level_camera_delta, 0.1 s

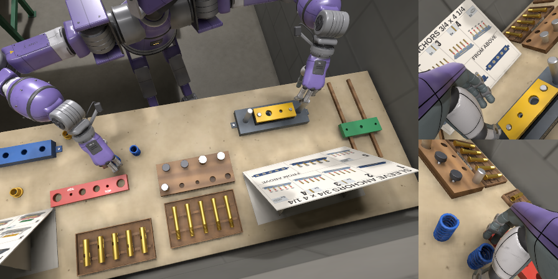R -302 870 211, 0 100 0, 59 0 -81, 52, tips 15 13 124, 24 80 126, 6 80 126, -10 40 65. L 336 742 417, 0 100 0, 10 0 100, 35, tips 15 -22 124, 24 -72 125, 6 -72 125, -10 -40 66. Base. Camera 920, 4 95 31, 100 -4 0

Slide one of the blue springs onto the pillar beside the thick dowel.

R500508501500499500502t500499500i500502500m501501500r500500500 L524497514500517500509t500506500i500494500m500494500r500500500
